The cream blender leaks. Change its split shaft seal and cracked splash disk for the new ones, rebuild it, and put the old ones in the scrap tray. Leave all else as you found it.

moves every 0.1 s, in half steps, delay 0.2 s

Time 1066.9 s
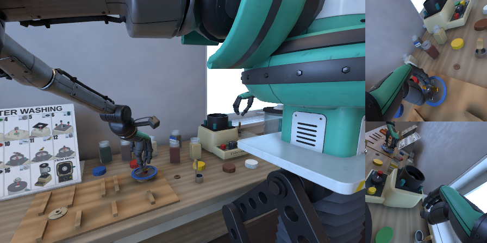C513 R573546486474596502404474506010t515535624i521559625m504560625r488560622l473562609e634453428 L461570392500600500477500403024t515472625i524434625m506433625r490459566l479461559e439479298

hold
L500502500
hold
hold
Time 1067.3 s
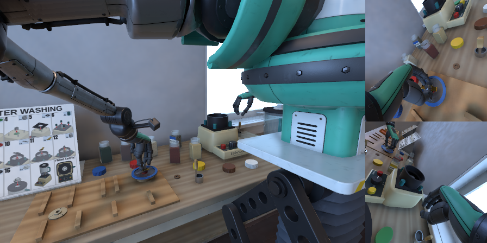C513 R573546486474596502404474506010t515535624i521559625m504560625r488560622l473562609e634453428 L461571392500600500477500403024t515472625i524434625m506433625r490459566l479461559e439480298

hold
L498500499t500495500i500505500m500505500
Lt500494500
L497500501t500494500i500505500m500505500
Lt500494500i500505500m500505500
Lt500495500i500505500m500501500
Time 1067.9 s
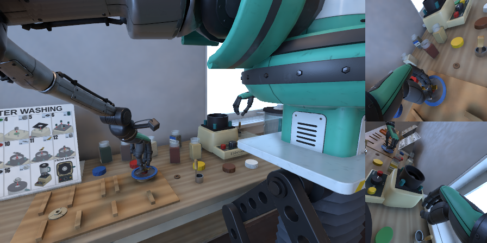C513 R573546486474596502404474506010t515535624i521559625m504560625r488560622l473562609e634453428 L461571392500600500477500403014t515467625i524439626m506438626r490459566l479461559e439480298

Lt500500499i500506500m500500499
Lt500494498i500502499m500504498
Lt501488496i499504498m500507497r500500498l500500499
Lt502481494i498507497m500509497r500500497l500500497
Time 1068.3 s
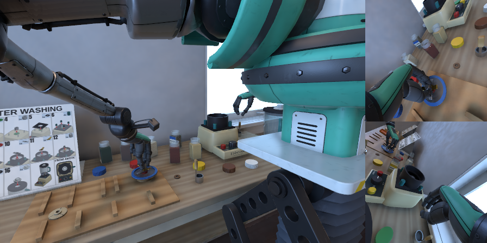C513 R573546486474596502404474506010t515535624i521559625m504560625r488560622l473562609e634453428 L461571392500600500477500403010t515466625i524443626m506439625r490459566l479461559e439480298

Lt502481494i498508497m499509497r500500497
Li498509497r500500497l501500497
Lr500500497
Lm500509496r500500497l500500498
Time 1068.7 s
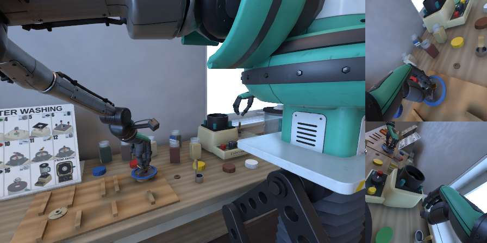C513 R573546486474596502404474506010t515535624i521559625m504560625r488560622l473562609e634453428 L461571392500600500477500403007t516464624i524442626m506440626r490460562l479460556e439480298

Lr500500497l500500498
hold
Lt501485495i499508497m500507497r500499497l500499498
L501496498t500488496i499507497m500505498l500499498
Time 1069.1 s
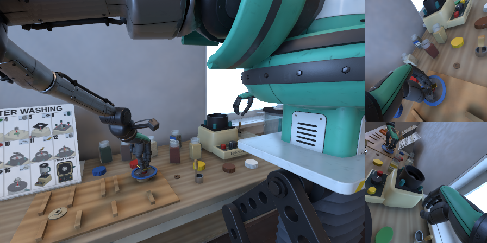C513 R573546486474596502404474506010t515535624i521559625m504560625r488560622l473562609e633453429 L461571392500600500477500403007t516464625i524442626m506441625r490460559l479460554e439480298

hold
L503494499i498506498r499499499l500499499
L502492501t502488496
hold
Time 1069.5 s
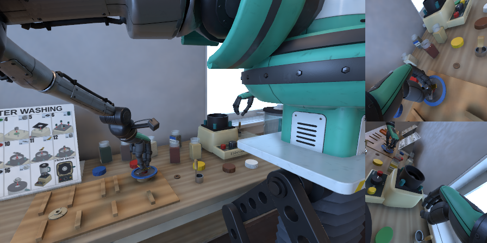C513 R573546486474596502404474506010t515535624i521559625m504560625r488560622l473562609e634453428 L461571392500600500477500403007t514464624i524443625m506440626r490459557l478459552e439479298

L499492502r500499499
L500492500
Lt502487496i499507497m500507497r500499499
L500496500t502488496m500506497
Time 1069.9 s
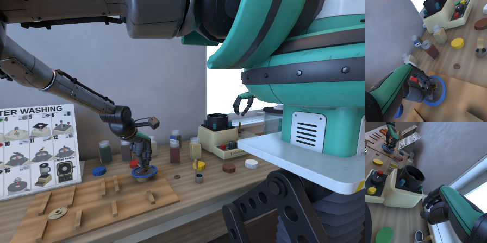C513 R573546486474596502404474506010t515535624i521559625m504560625r488560622l473562609e634453428 L461570392500600500477500403007t515464624i524442626m506440626r490458556l478459551e439479298

L500496500
Lt502487496m499507497
L500496500t502488496i498506498
L500496500t502486495i498507498
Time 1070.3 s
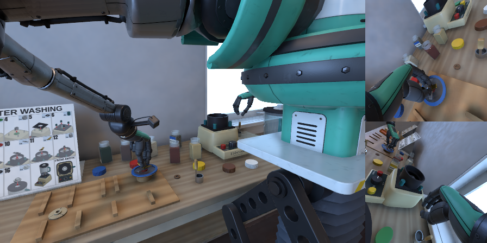C513 R573546486474596502404474506010t515535624i521559625m504560625r488560622l473562609e634453428 L461569392500600500477500403007t515464624i524443625m506440625r490457556l478459551e439478297

Lt503485495i498508498m500508497
Lt503483494i498510496m500509496
hold
Li498509496
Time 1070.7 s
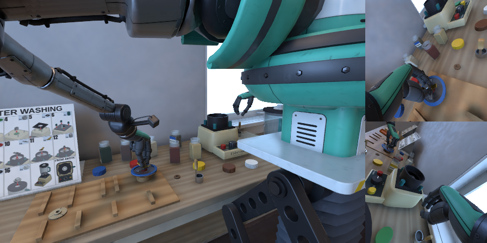C513 R573546486474596502404474506010t515535624i521559625m504560625r488560622l473562609e634453428 L461569392500600500477500403007t515463624i524443626m506441625r490457556l478459551e439478297

hold
hold
L501496498
L501494498
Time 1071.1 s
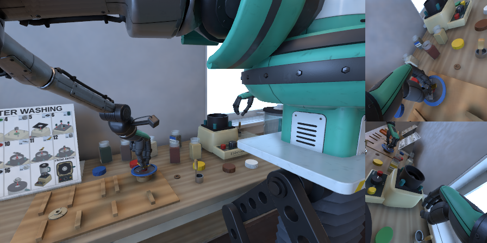C513 R573546486474596502404474506010t515535624i521559625m504560625r488560622l473562609e634453428 L461569392500600500477500403006t515463624i523443625m506441625r490457556l478459551e439478297

L501488498
L500484500
L500482500
L500482500
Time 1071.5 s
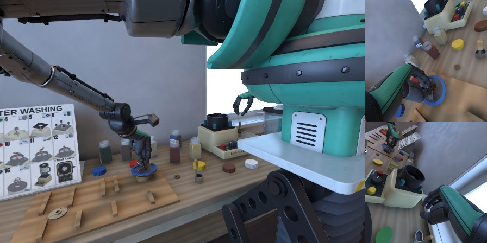C513 R573546486474596502404474506010t515535624i521559625m504560625r488560622l473562609e634453428 L461567392500600500477500403006t515463624i523443625m506441625r490457556l478459551e439477297

L500482500501500498500
L501482498503502499500
L501482498504500498500
L499484497504500498500
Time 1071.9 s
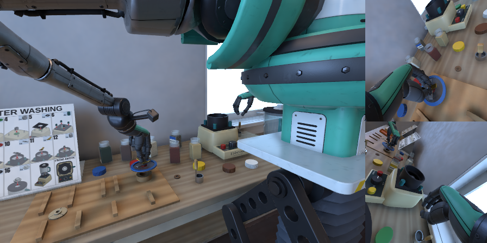C513 R573546486474596502404474506010t515535624i521559625m504560625r488560622l473562609e633453429 L461564392500600501476501403006t515463624i523443625m506441625r490457556l478459551e440475296

L499484497503500499500
L499484497504500501500
L500482500506500499500
L499484497
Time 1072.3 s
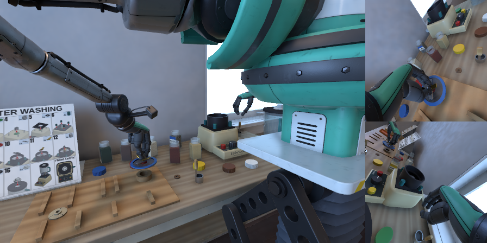C513 R573546486474596502404474506010t515535624i521559625m504560625r488560622l473562609e634453428 L461561391501600504476504403006t515463624i523443625m506441625r490457556l478459551e440472294

L501486498
hold
hold
hold
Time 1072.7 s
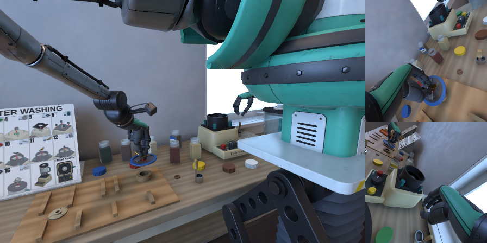C513 R573546486474596502404474506010t515535624i521559625m504560625r488560622l473562609e634453428 L461558391502600505476505403006t515463624i523443625m506441625r490457556l478459551e440470294

L502494501
L503488502
L505478503502498501500
L508470506
L510458510500496500500
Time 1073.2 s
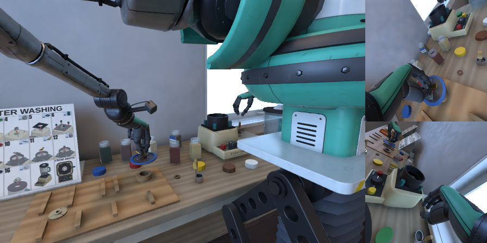C513 R573546486474596502404474506010t515535624i521559625m504560625r488560622l473562609e633453429 L461557392501600506477506403006t515463624i523443625m506441625r490457556l478459551e441470293

L514448512499494502500
L516442516499494502500
L520444524499494502500
L529454532499494502500
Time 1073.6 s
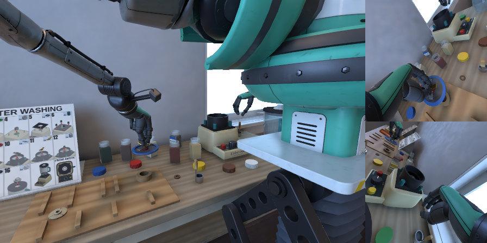C513 R573546486474596502404474506010t515535624i521559625m504560625r488560622l473562609e633453429 L464547394500600505480505402006t515463624i523443625m506441625r490457556l478459551e441467292

L542466538500492500500
L548476543500490500500
L550480547500490500500
L550482547500490500500
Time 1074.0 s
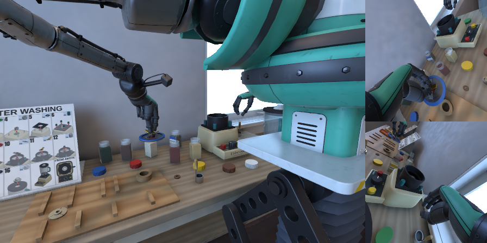C513 R573546486474596502404474506010t515535624i521559625m504560625r488560622l473562609e634453428 L471540401500600505486505401006t515463624i523443625m506441625r490457556l478459551e439474298

L550482544500490500500e496558563
L550484544502490501500e500554568
L549484546502490501500e504552571
L549486546500490500500
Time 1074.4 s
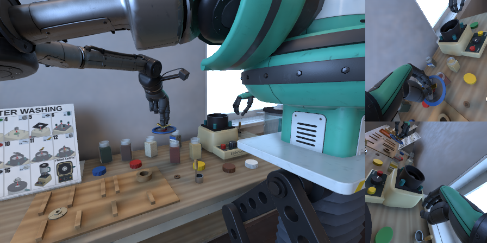C513 R573546486474596502404474506010t515535624i521559625m504560625r488560622l473562609e634453428 L481537411499600505493505400006t515463624i523443625m506441625r490457556l478459551e438487310

L548482543500492500500
L548484543500492500500
L550484544502490501500
L551484545502490501500
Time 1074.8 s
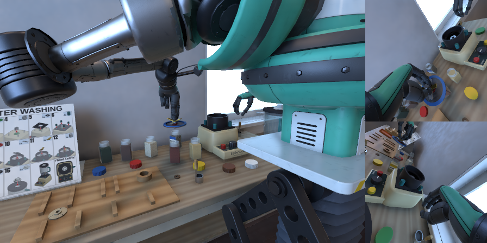C513 R573546486474596502404474506010t515535624i521559625m504560625r488560622l473562609e634453428 L491534420499600504499504400006t515463624i523443625m506441625r490457556l478459551e441497325

L553484546500490500500
L551484545500492500500t502484494
L550484544500492500500
L548486543502490501500
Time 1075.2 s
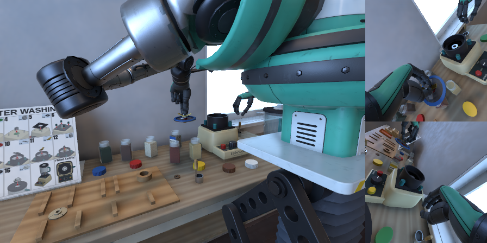C513 R573546486474596502404474506010t515535624i521559625m504560625r488560622l473562609e634453428 L502531431498600504506504400006t515463624i523443625m506441625r490457556l478459551e447503341

L548486543502490501500
L550486544502490501500
L551488542500490500500e543498564
L550492544501488498500e546496561
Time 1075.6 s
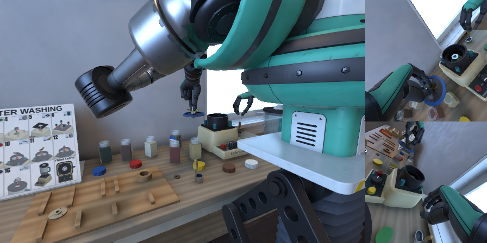C513 R573546486474597502404474506010t515535624i521559625m504560625r488560622l473562609e633453428 L511529439498600504513504401006t515463624i523443625m506441625r490457556l478459551e455505355

L550498547500488500500e551496557
L549500548500488500500e555498555
L551498550502488501500e556494553
L550500547502488501500
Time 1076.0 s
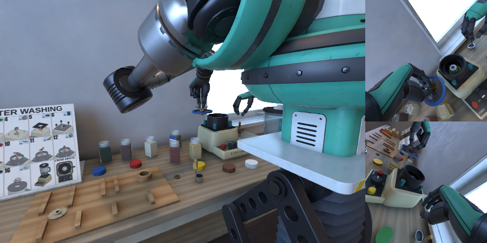C513 R573546486474596502404474506010t515535624i521559625m504560625r488560622l473562609e633452428 L521528448498600504521504402006t515463624i523443625m506441625r490457556l478459551e466505367

L550496544503488499500
L549496541501488498500
L549498541500488500500
L544506538502488501500
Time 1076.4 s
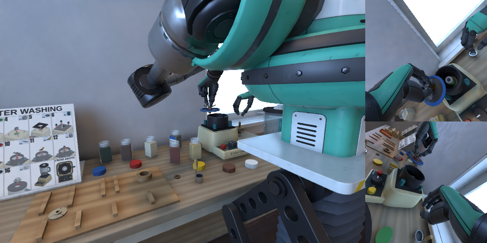C513 R573546486474596502404474506010t515535624i521559625m504560625r488560622l473562609e634453428 L531528458498600504529504404006t515463624i523443625m506441625r490457556l478459551e477503377

L538514533502488501500
L526522523
L514524512i499508497m499510495
L503522502
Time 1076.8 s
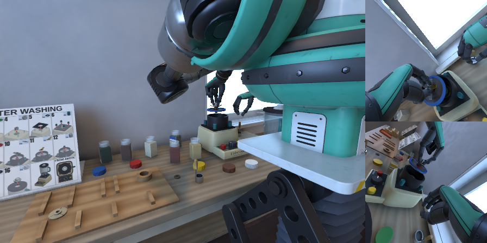C513 R573546486474596502404474506010t515535624i521559625m504560625r488560622l473562609e634453428 L539531465497600503536504407006t515463624i523443625m506441625r490457556l478459551e488502382

L500514500
L498506499501500498500
hold
L500498500
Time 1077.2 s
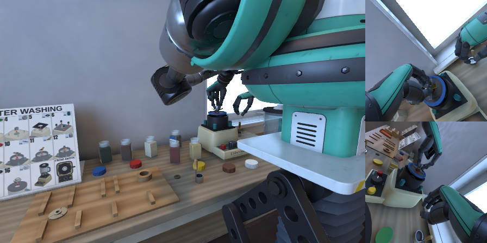C513 R573546486474596502404474506010t515535624i521559625m504560625r488560622l473562609e634453428 L539535465497600504536505407006t515463624i524443625m505441625r490457556l478459551e489503382

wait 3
L501498498
L501500498t501485495
L501502498
L501502498
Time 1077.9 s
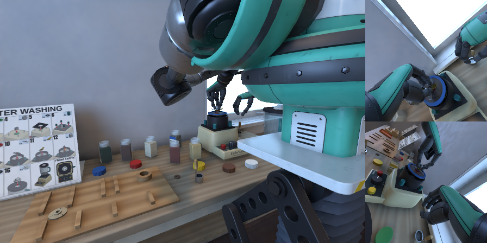C513 R573546486474596502404474506010t515535624i521559625m504560625r488560622l473562609e634453428 L539535465497600504536505407006t515463624i524443625m505441625r490457556l478459551e489504382

L501502498
L501502498
hold
L501500498
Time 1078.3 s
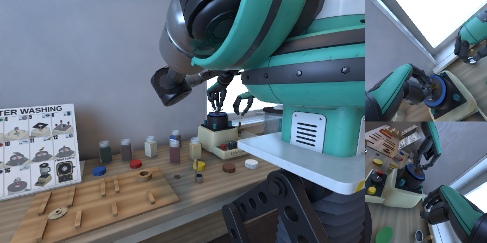C513 R573546486474596502404474506010t515535624i521559625m504560625r488560622l473562609e634453428 L539536465497600504536505407006t515463624i524443625m505442625r490457556l478459551e489504381

hold
hold
L500498500
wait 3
L500498500
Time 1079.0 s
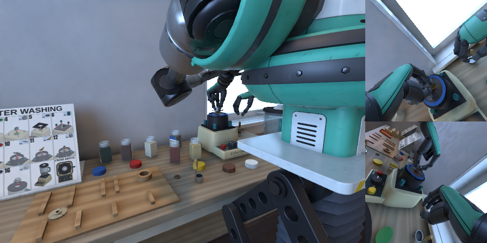C513 R573546486474596502404474506010t515535624i521559625m504560625r488560622l473562609e634453428 L539536465497600504536505407006t515463624i524443625m505442625r490457556l478459551e489504381

L500500500
hold
L500500500
hold
hold
L500498500
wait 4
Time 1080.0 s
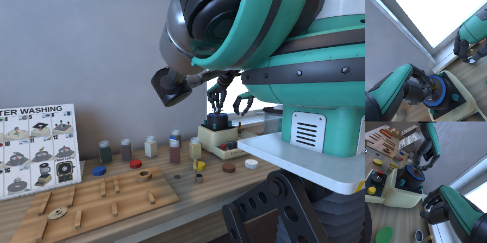C513 R573546486474596502404474506010t515535624i521559625m504560625r488560622l473562609e634453428 L539537466497600504536505407006t515463624i524443625m505442625r490457556l478459551e489504381

hold
L500500500
L500502500
hold
L500502500
hold
L500502500
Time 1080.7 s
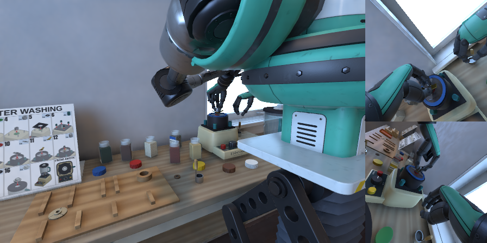C513 R573546486474596502404474506010t515535624i521559625m504560625r488560622l473562609e634453428 L539537466497600504536505407006t515464624i524443625m505442625r490457556l478459551e489504381

L500502500
hold
L498502499
L498502499
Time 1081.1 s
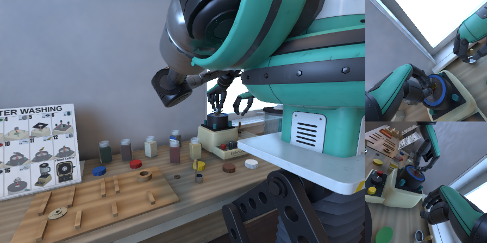C513 R573546486474596502404474506010t515535624i521559625m504560625r488560622l473562609e634453428 L539538466497600504536505407006t515464624i524444625m505442625r490457556l478459551e489505381

hold
L500502500
hold
L501502498
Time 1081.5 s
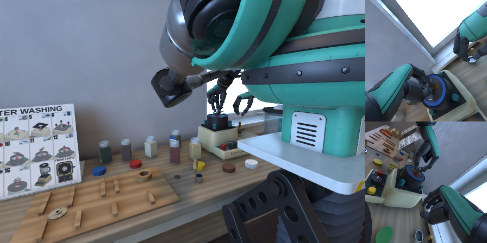C513 R573546486474596502404474506010t515535624i521559625m504560625r488560622l473562609e634453428 L539538466497600504536505407006t515464624i524444625m505442625r490457556l478459551e489505381

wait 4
L500498500
L498500499
L498502499t500484494i498508497m501508496
L499502497
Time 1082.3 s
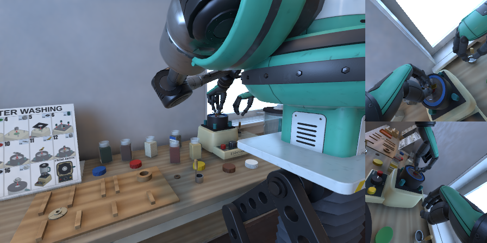C513 R573546486474596502404474506010t515535624i521559625m504560625r488560622l473562609e634453428 L539539466497600504536505407006t515464624i524444625m505442625r490457556l478459551e489505381

L501502498e497494501
L501502498
L500502500
L501504498t503484495
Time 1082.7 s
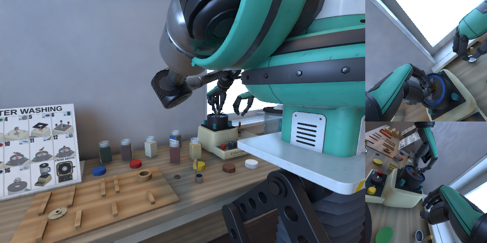C513 R573546486474596502404474506010t515535624i521559625m504560625r488560622l473562609e633453429 L539540465497600504536505407006t514463624i524444625m507441625r490457556l478459551e489505381

hold
L500502500
L500502500
hold
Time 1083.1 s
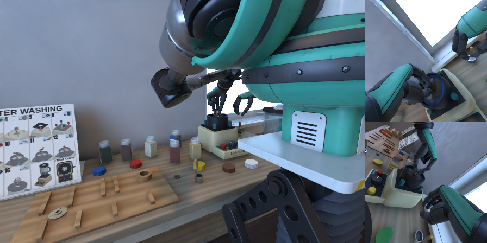C513 R573546486474596502404474506010t515535624i521559625m504560625r488560622l473562609e633453429 L539541465497600504536505407006t514464625i524444625m507441625r490457556l478459551e489505381

L501502498
L498502499t503483494
L498504499
L500502500
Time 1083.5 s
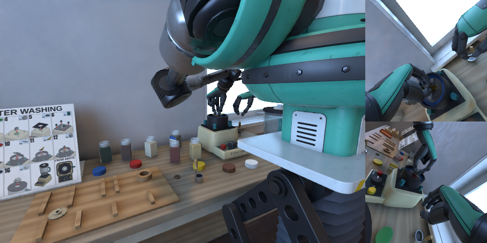C513 R573546486474596502404474506010t515535624i521559625m504560625r488560622l473562609e633453429 L539542465497600504536505407006t514464625i524444625m507441625r490457556l478459551e489506380

L500502500
L501502498
L501504498
L501504498t504483494
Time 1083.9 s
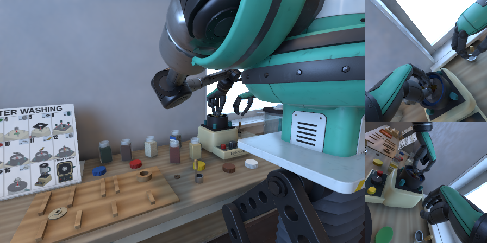C513 R573546486474596502404474506010t515535624i521559625m504560625r488560622l473562609e633453429 L539542466497600504536505407006t514463624i524444625m507441625r490457556l478459551e489506380

L500498500
hold
L500498500
hold
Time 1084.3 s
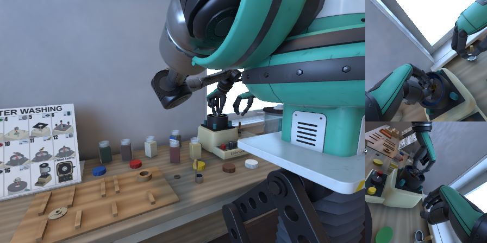C513 R573546486474596502404474506010t515535624i521559625m504560625r488560622l473562609e633453429 L539543465497600504536505407006t515463624i524444625m507441625r490457556l478459551e489506380

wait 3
L501500498t505474489i497513495m499514493
L501502498t506469485i496515494m498517492
L501506498t506468484i496516493m498517491
L498506499
L498506499500504500500
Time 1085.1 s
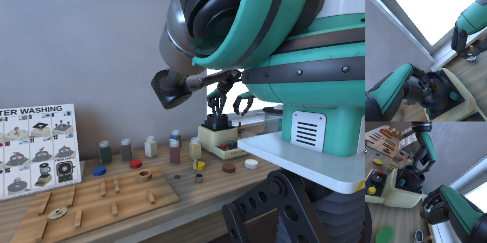C513 R573546486474596502404474506010t515535624i521559625m504560625r488560622l473562609e633453429 L540543465497600504536505407005t515462624i523444625m505442625r490457556l478459551e489506380

L498506499500512500500
L498506499499522502500
L498506499497526501500
L497506501498530499500t503470485
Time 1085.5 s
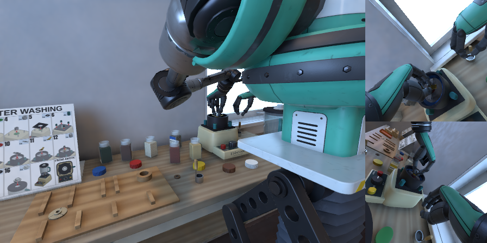C513 R573546486474596502404474506010t515535624i521559625m504560625r488560622l473562609e633453429 L539543465497600505531506405004t517462624i524443625m505442624r490457556l478459551e487506379

L500506500498534499500
L500506500500536500500
L500506500500538500500
L500506500498538499500
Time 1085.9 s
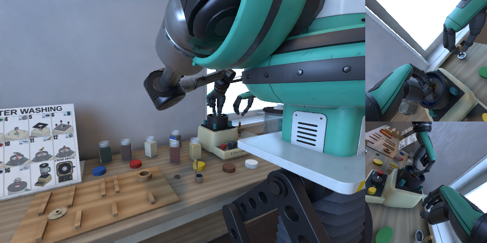C513 R573546485474596502404474506010t515535624i521559625m504560625r488560622l473562609e633453429 L539543465498600505510505401004t518462624i524443625m505443624r490457556l478459551e482506377

L497506501498536499500
L498506499500534500500t501470486i496518492
L498506499500532500500
L500506500498530499500
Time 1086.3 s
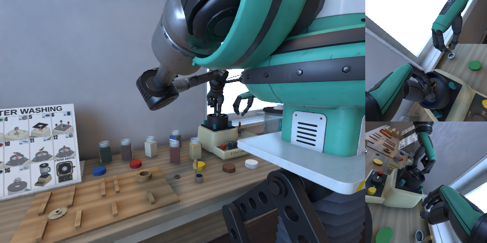C513 R573546486474596502404474506010t515535624i521559625m504560625r488560622l473562609e633453429 L539543465499600505485505401004t518462624i524443625m505443624r490457556l478459551e478506376

L500506500498526499500
L500508500500516500500t500470485
L498506499499508502500
hold
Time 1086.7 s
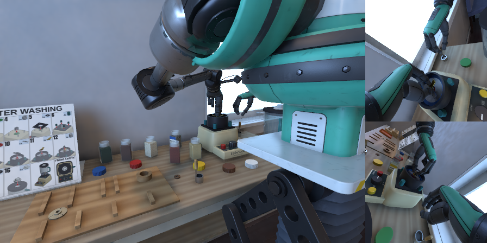C513 R573546486474596502404474506010t515535624i521559625m504560625r488560622l473562609e633453429 L539543465501600505466505406005t517462624i522442625m505443624r490457556l478459551e476505375

hold
hold
L500500500500500500500t499478491i499513495m500510495
Lt500494498i500504499m500503499
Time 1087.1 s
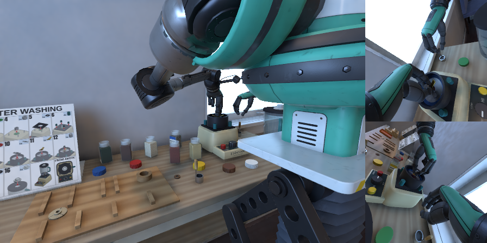C513 R573546486474596502404474506010t515535624i521559625m504560625r488560622l473562609e633453429 L539543465500600505465505407005t517462624i522442625m505443624r490457556l478459551e476505375

Lt500501500i500499500m500499500
Lt501501500i499498500m500499500
Lt500501500i499498500m500498500
Lt500502500i499498500m500498500
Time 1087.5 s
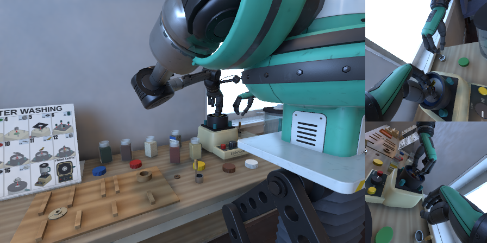C513 R573546486474596502404474506010t515535624i521559625m504560625r488560622l473562609e633453429 L539543465500600505465505407009t517465624i522440626m504441625r490457556l478459551e476505375

Lt500507500i500494500m500493500r500501502l500501502
Lt499508499i501492499m501491500r500501504
Lt499506500i501495500l501502505
Li501499500m502499500r500501506l501501503
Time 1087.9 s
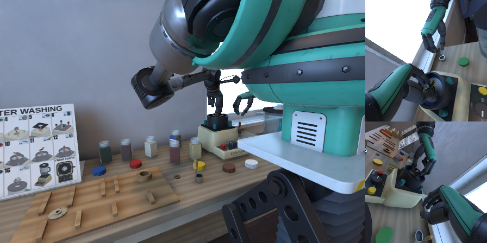C513 R573546486474596502404474506010t515535624i521559625m504560625r488560622l473562609e633453429 L539543465500600505465505407021t516470624i522435625m505435625r490458558l478459553e476505375

hold
L498502499498498499500m501502501r500501505l500500502
Lr500500502
L500498500496496499500r500500502l500500502
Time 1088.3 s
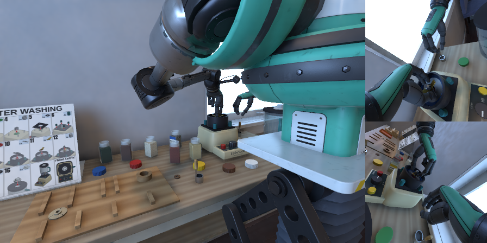C513 R573546486474596502404474506010t515535624i521559625m504560625r488560622l473562609e633453429 L539543465500600505465505406025t516473624i523433625m507433625r490460564l479461556e476505375

L499492502494492501500t499499500l500500502
L499488502494486501500
L500492500494480501500
L503494499497472501500
